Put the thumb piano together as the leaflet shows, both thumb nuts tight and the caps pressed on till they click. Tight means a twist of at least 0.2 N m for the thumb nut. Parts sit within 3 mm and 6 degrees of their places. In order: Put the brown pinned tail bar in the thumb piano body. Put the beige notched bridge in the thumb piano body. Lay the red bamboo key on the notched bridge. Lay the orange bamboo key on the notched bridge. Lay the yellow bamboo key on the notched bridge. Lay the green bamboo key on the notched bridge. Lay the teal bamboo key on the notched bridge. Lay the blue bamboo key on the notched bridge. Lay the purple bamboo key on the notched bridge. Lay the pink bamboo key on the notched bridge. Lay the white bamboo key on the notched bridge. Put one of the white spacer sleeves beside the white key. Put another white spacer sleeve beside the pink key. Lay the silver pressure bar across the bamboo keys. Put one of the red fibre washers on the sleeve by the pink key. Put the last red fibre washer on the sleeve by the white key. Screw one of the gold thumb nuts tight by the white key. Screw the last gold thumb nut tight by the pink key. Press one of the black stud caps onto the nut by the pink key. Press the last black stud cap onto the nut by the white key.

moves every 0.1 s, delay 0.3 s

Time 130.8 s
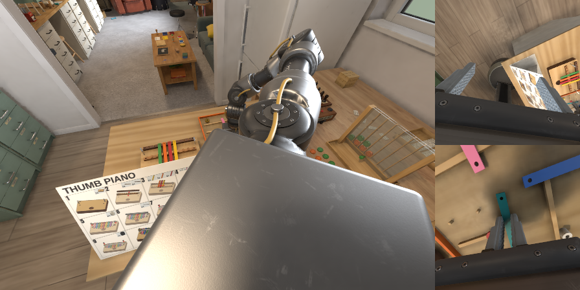C551 R519667388500600500599500511013e561552380 L358554266500600500541500591110e408496227 E434552

R476467492500498500500
R467471492500497499500
R462475492500497499500
R461477492499497500500
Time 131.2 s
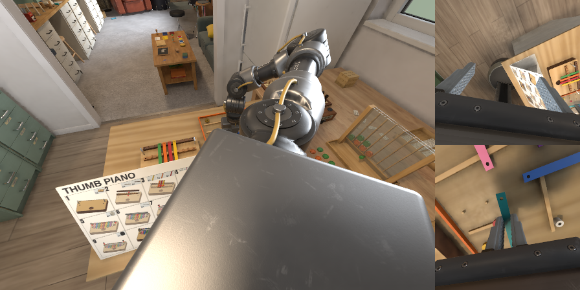C551 R518657388500600501599500511013e566551378 L358554266500600500541500591110e408496227 E434552

R462481491499497500500
R460485489500497500500
R459492488500497500500
R457497488500497500500
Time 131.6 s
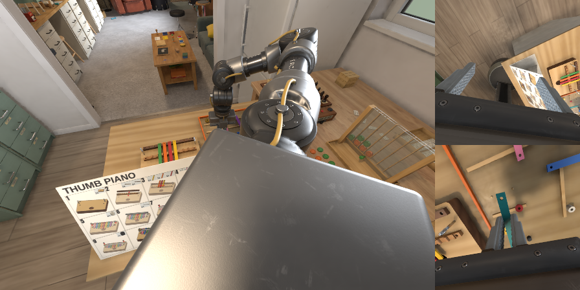C551 R503644384500600500599500515013e558550382 L358554266500600500541500591110e408496227 E434552

R457500489
R458500490500498500500e454498507
R459500491500497500500
R459500491500497500500
